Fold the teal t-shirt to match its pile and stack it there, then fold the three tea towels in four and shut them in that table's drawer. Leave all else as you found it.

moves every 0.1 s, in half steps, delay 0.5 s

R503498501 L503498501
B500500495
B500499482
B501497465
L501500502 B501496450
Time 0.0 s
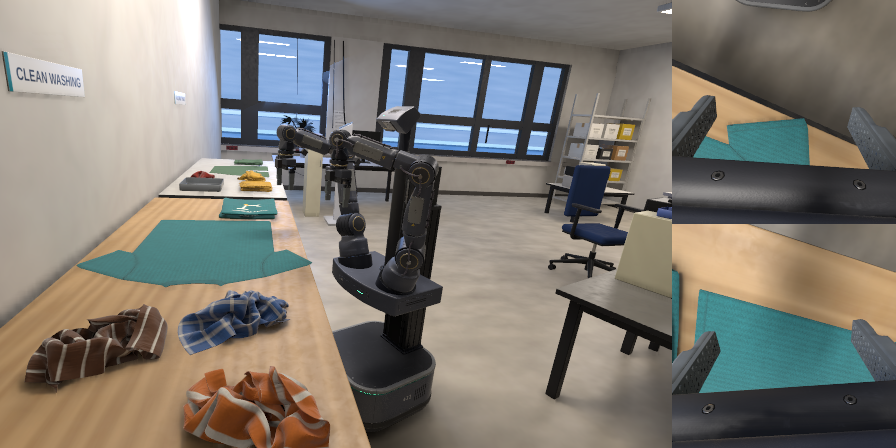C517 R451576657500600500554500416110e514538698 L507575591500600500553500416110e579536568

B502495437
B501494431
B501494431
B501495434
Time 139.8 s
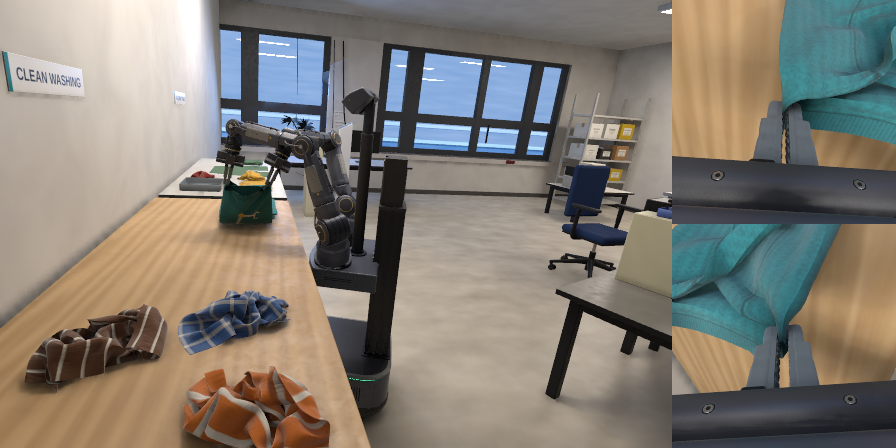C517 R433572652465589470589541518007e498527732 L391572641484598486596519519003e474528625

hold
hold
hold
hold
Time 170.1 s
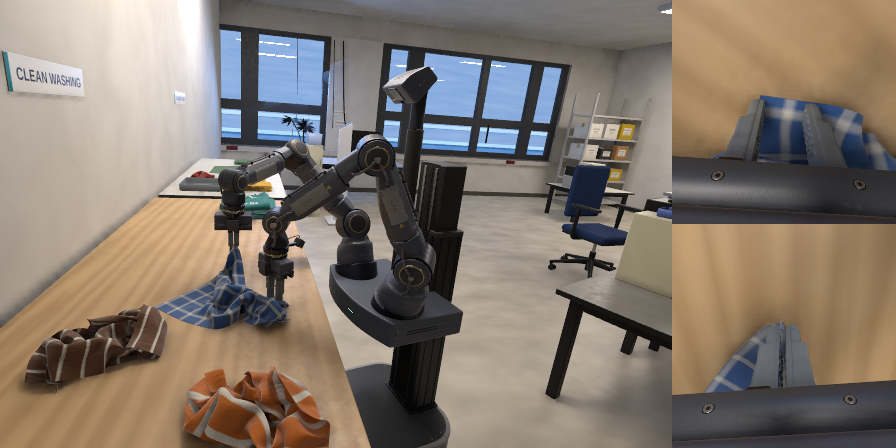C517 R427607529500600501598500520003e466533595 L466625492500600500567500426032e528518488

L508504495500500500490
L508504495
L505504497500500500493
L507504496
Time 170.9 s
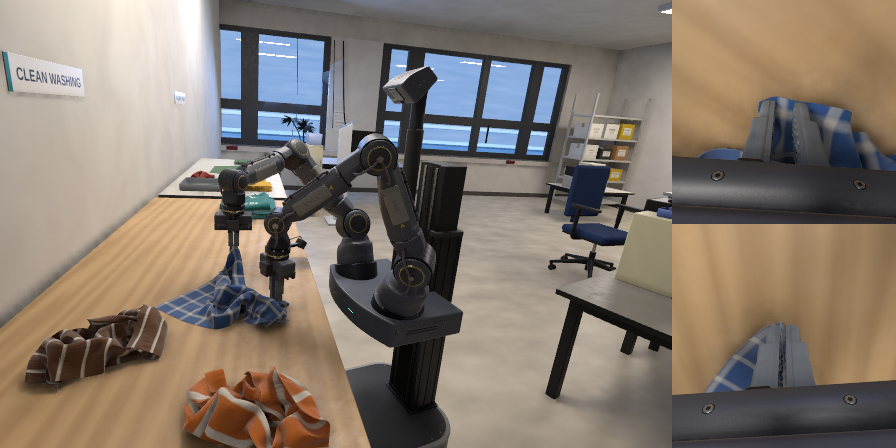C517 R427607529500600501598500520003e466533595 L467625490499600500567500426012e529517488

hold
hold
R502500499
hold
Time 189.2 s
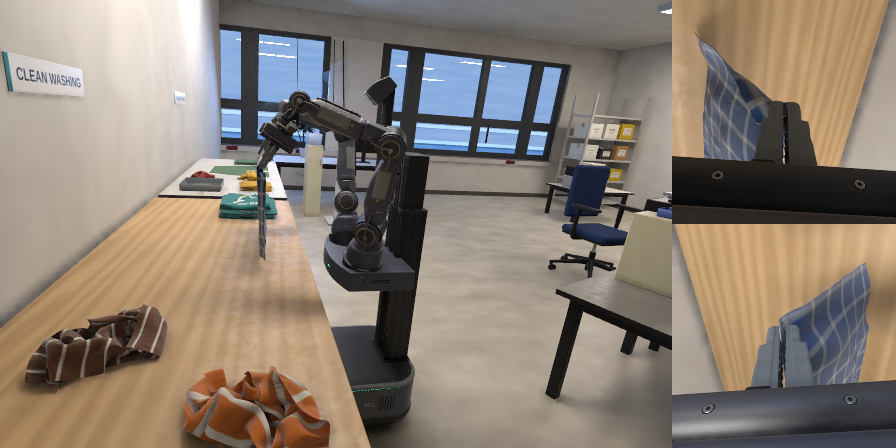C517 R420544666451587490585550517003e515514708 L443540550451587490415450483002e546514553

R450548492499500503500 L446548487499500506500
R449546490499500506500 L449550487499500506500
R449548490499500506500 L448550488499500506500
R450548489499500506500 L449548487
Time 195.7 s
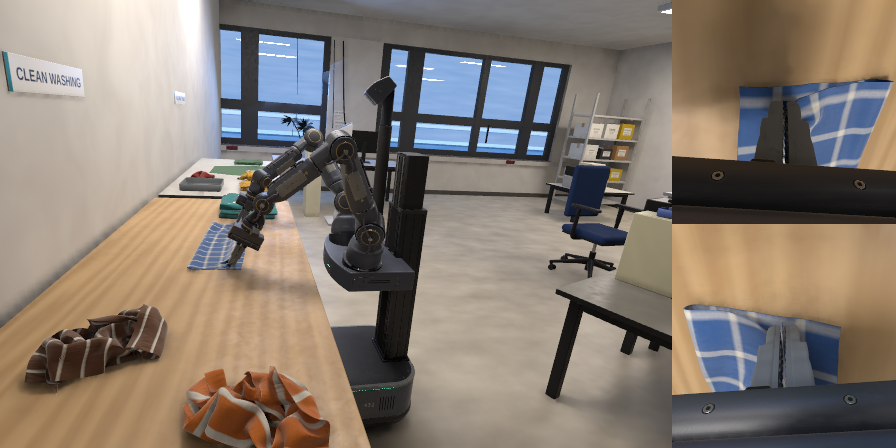C517 R399622662457590491588544518003e477526706 L422622544457590491412456482002e508520556

R504498500500500500506 L504498500500500500507
R507496500500500500511 L507498500500500500512
R507494500 L507498500
R508494502 L508496502500500500518
R508496502500500500506
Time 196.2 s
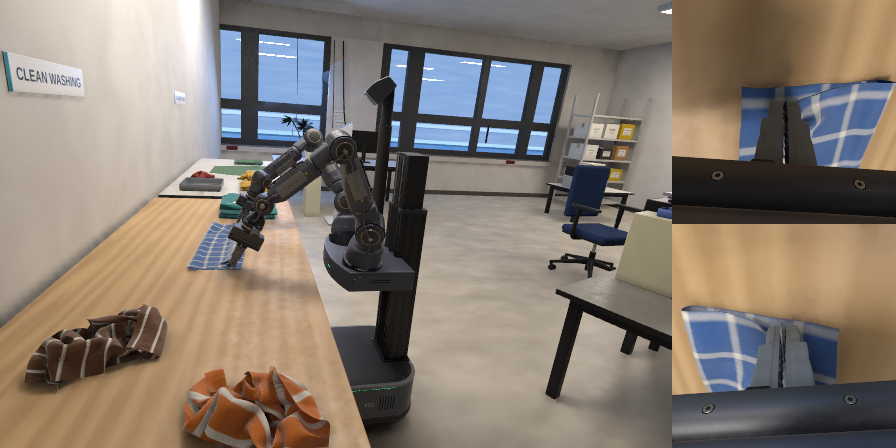C517 R399623662457590491588544518003e477526706 L422622544457590491412456482002e507520556

R508496502 L508496502
R517494504 L518494503
R529490505 L529490505
R543484508 L540482507
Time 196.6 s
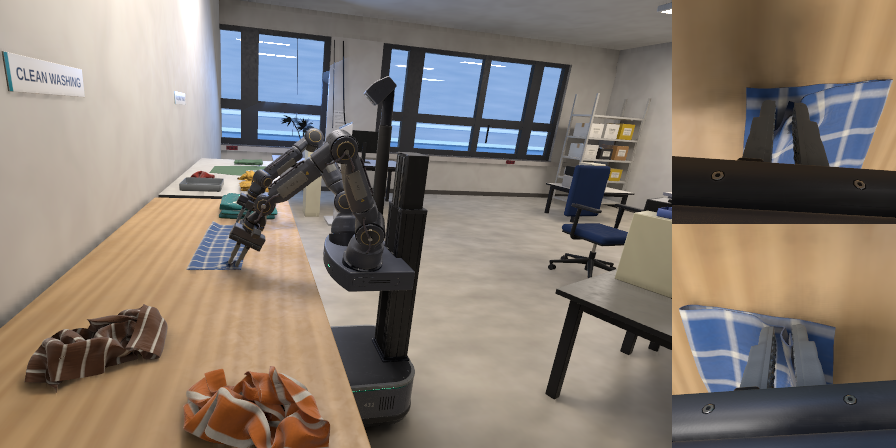C517 R400622663457590491588544518014e478525706 L423622544457590491412456482020e509519556

R548476508502500499505 L546476509501500497505
R547468510502500492500 L545468504502500492500
R541460509504500483504 L538464497504500483509
R535450511503500479500 L531456490503500479500
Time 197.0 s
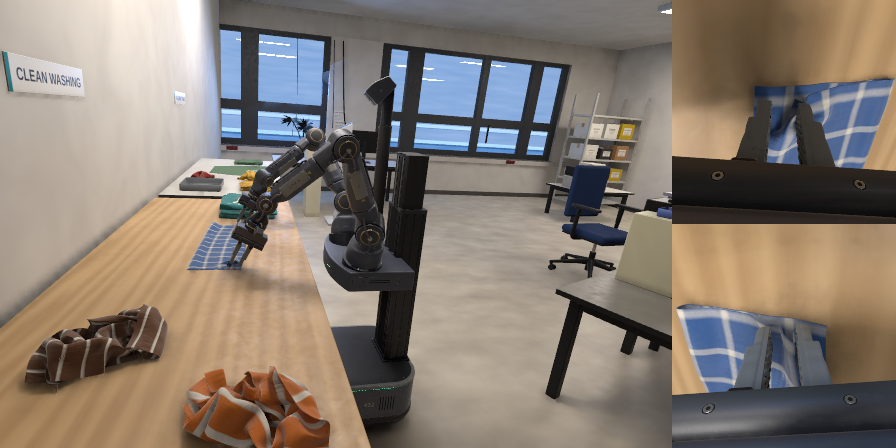C517 R402621663457590491588544518019e479525706 L425621544457590491412456482020e510519556

R530444509503500479500 L526452486503500479510
R521450508504500483500 L521454484504500483500
R513462506503500486500 L512464485504500488500
R505480504 L504480491
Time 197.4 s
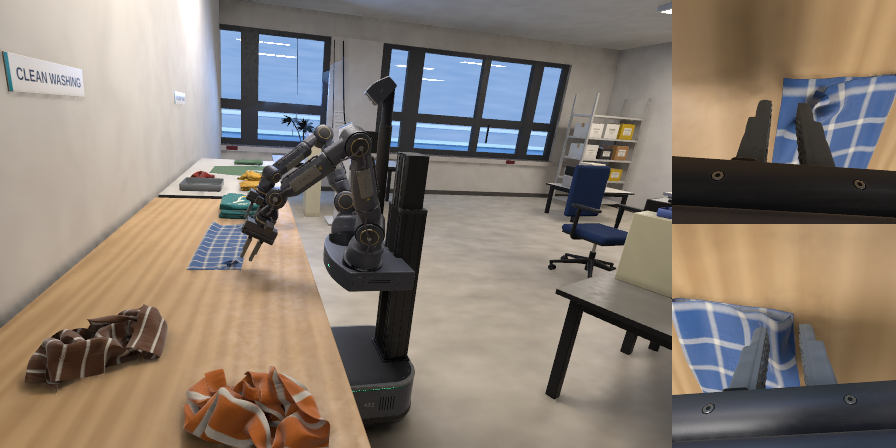C517 R411616665460591492590541518028e488521708 L434616546460591492411459482020e519516556

R502490503501500497505 L502492496501500497500
hold
hold
hold
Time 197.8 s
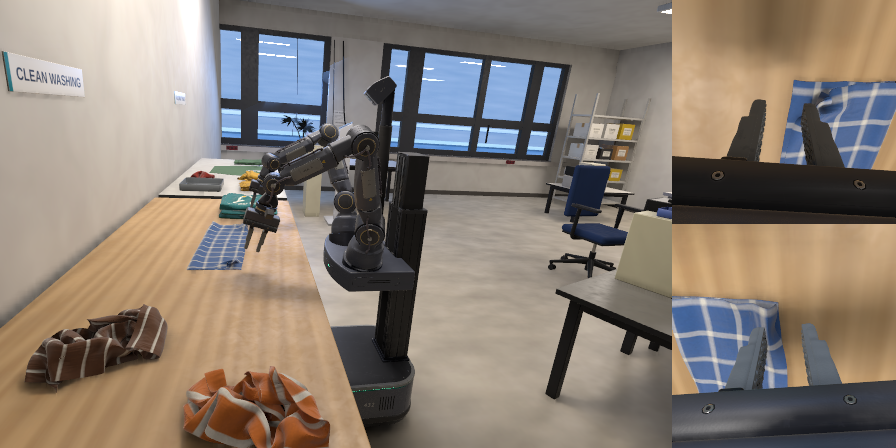C517 R417606667472596495594528519028e494519709 L439607543472596494406472481030e524515555

R502500499500500500496
hold
hold
R501498502500500500507
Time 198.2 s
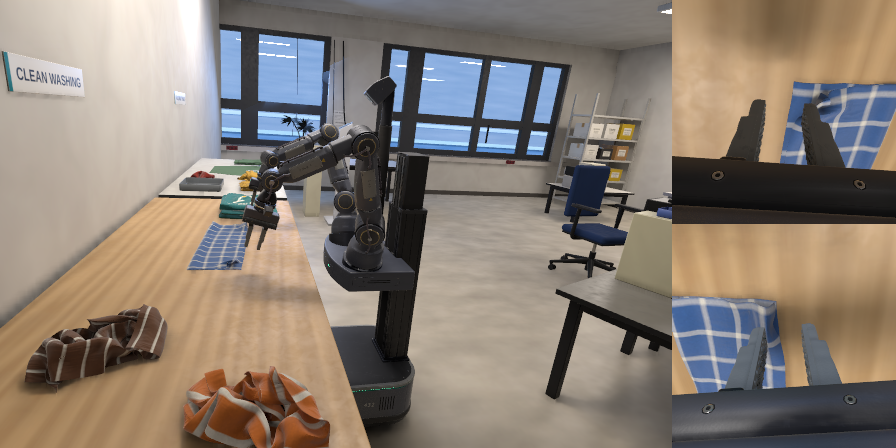C517 R417604668475597495595526519032e494519709 L439605542475597495405474481030e524515555

hold
L496498500
L481500503500500496500
L463504505502500492500e445510514
L449510506501500487500
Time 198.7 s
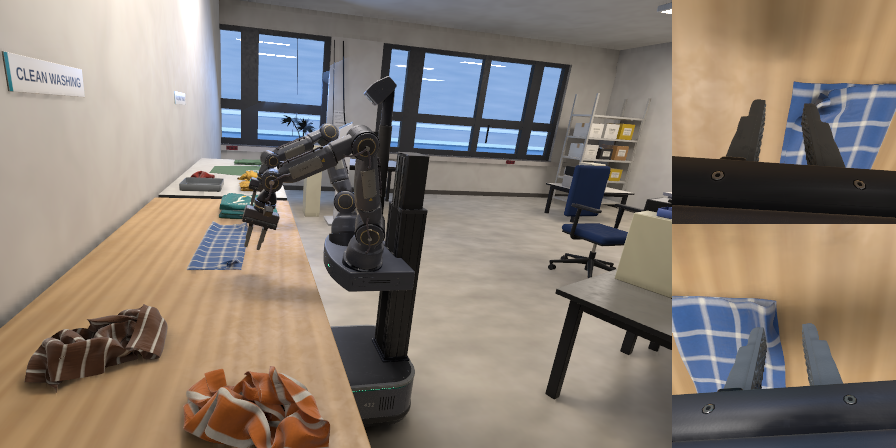C517 R417604667475597495595526519029e494519709 L439606542475597495405474481030e524515555

L444514505503500486500
L445520507503500486500
L454526506503500486500
L465530508502500485500
L474534507503500486500
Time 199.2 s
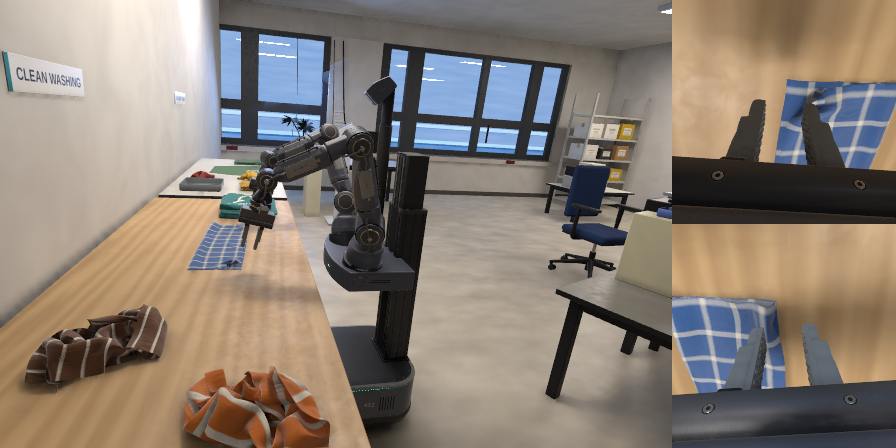C517 R417604667475597495595526519030e494519709 L435606542477597496405477481030e519516556

L483542506504500488500
L489546505502500489500
L495540503502500492500
L498526501
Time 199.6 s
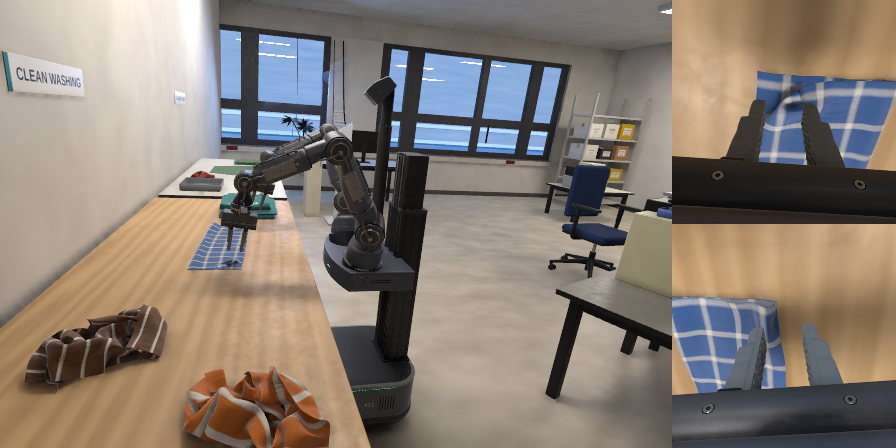C517 R417604667475597495595526519030e494519709 L424610543488599498403487480030e502522558

L502512499500500500500
hold
hold
L501498502500500500490
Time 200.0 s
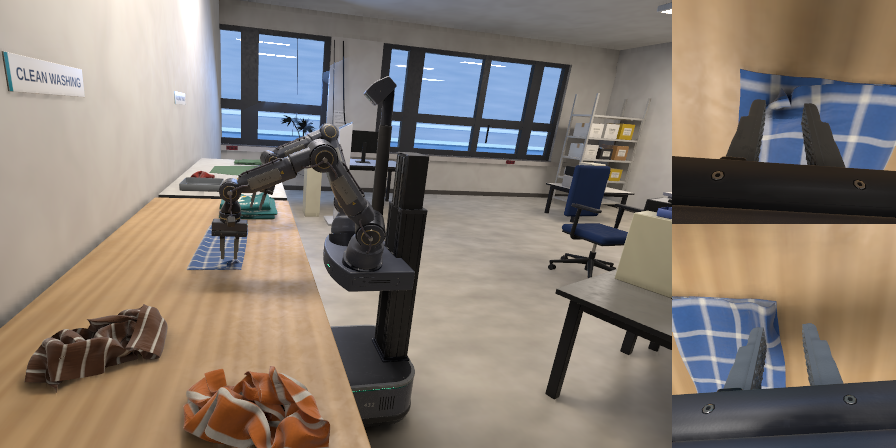C517 R417604667475597495595526519030e494519709 L419619545498600500402498480030e491529558

L501498502500500500490
L503498501500500500490
hold
L502498499500500500490
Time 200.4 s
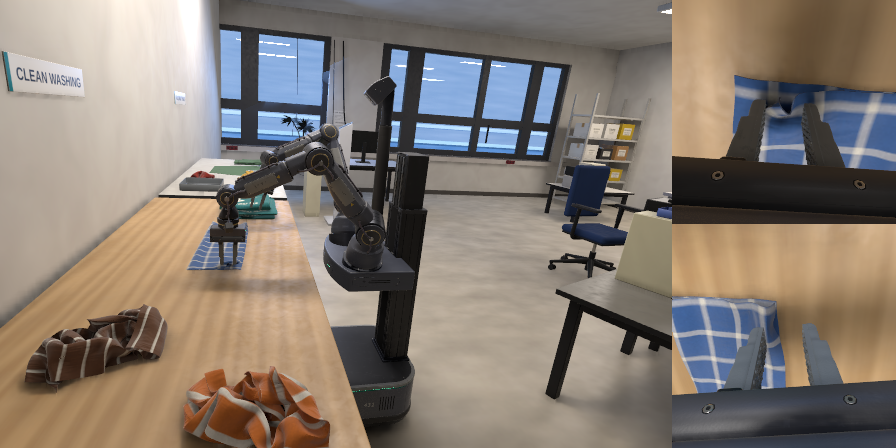C517 R417604668475597495595526519030e494519709 L419623545499600500402500480030e489530558

hold
hold
hold
L503498501500500500492
hold
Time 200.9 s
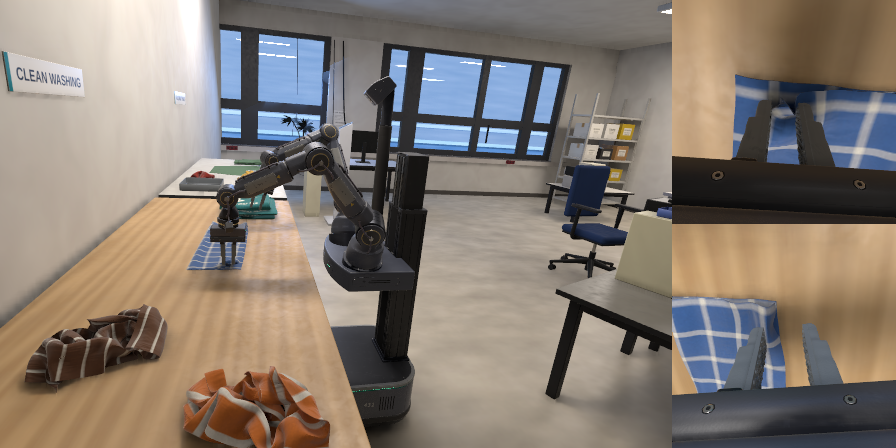C517 R417604668475597495595526519030e494519709 L419622545500600500402500480016e489530558

L501498502500500500503
hold
L502500499500500500495
hold
hold
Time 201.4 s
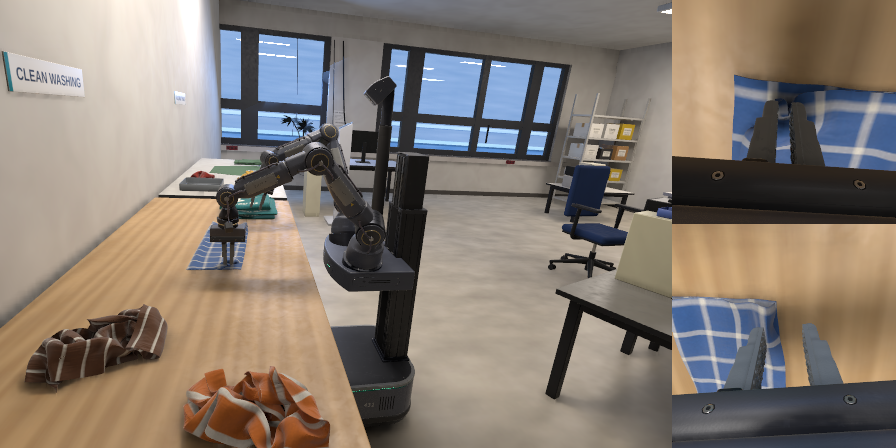C517 R417604668475597495595526519030e494519709 L419622545500600500402500480006e489530558

hold
hold
hold
hold
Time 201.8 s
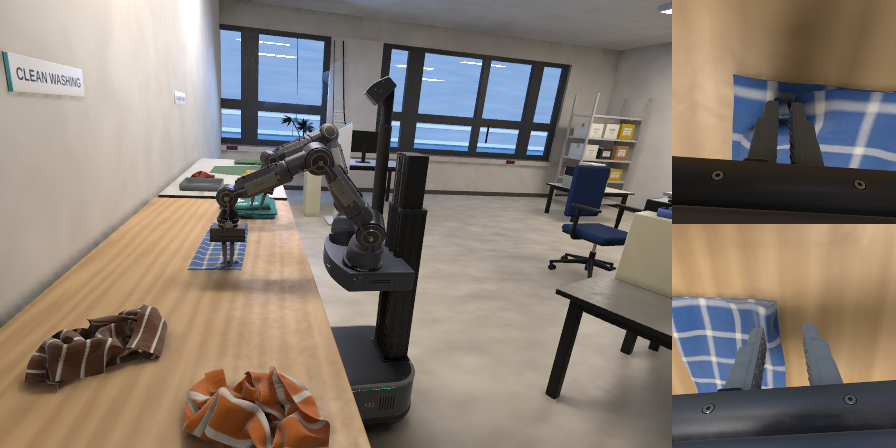C517 R417604668475597495595526519030e494519709 L419623545500600500402500480009e489530558

L501498502
hold
hold
hold
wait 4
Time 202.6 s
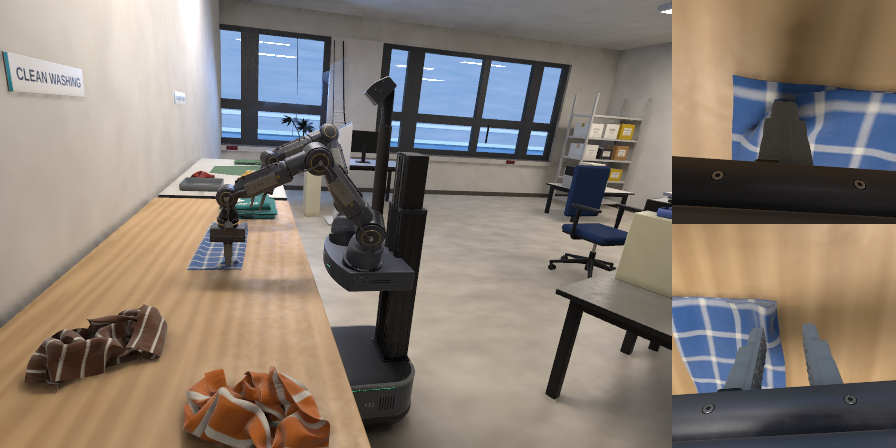C517 R417604668475597495595526519030e494519709 L419623545500600500402500480000e489531558

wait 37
L494500494501500497516
L489502490500500493500
L490506492502500492500
L498510497501500494500
L502510496
L503506498500500500505
L503502498
L506502498499500503505
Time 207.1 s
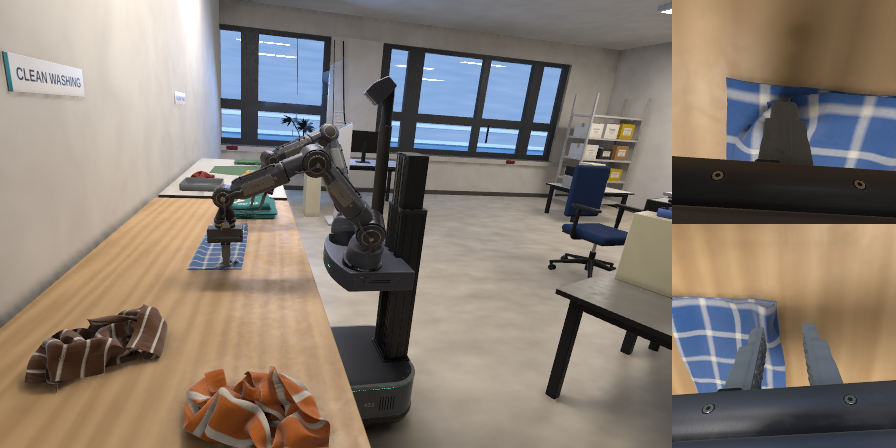C517 R417604668475597495595526519030e494519709 L417623544503600500402503480003e487532558

L509502499
L509500499499500503505
L509500499
L509502499498500501506
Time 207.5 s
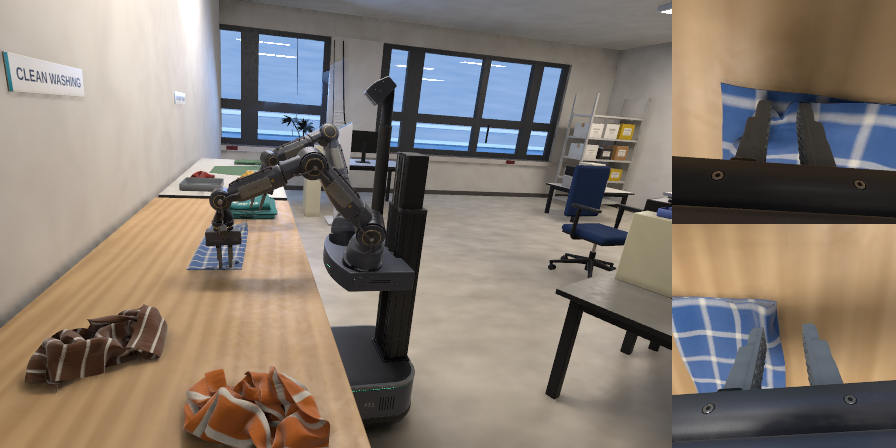C517 R417604668475597495595526519030e494519709 L417625543505600501402505480021e485534557

L510502501
L509502499501500502505
L509502499501500502500
L509502499499500503505
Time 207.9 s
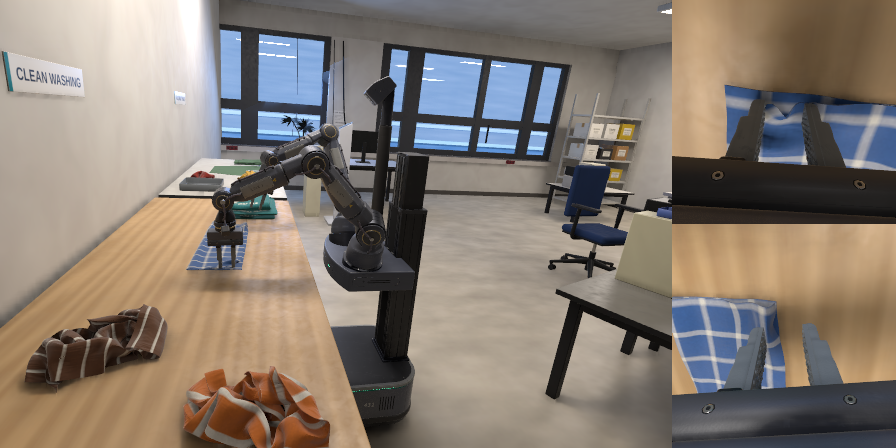C517 R417604668475597495595526519030e494519709 L418625543503600501402503480031e486533557

L510500501
L510502501500500500505
L509502499500500500500
L508502497
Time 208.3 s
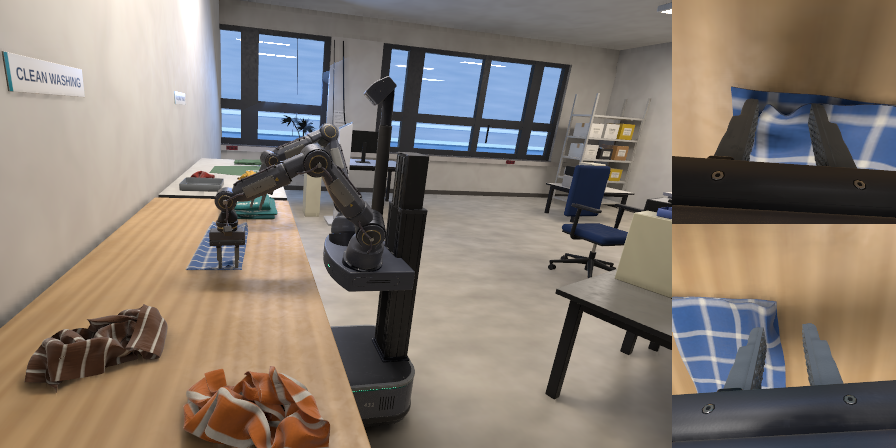C517 R417604668475597495595526519030e494519709 L420625543502600501402502480041e488532557

L508500497500500500500
hold
L504492500
L501478502
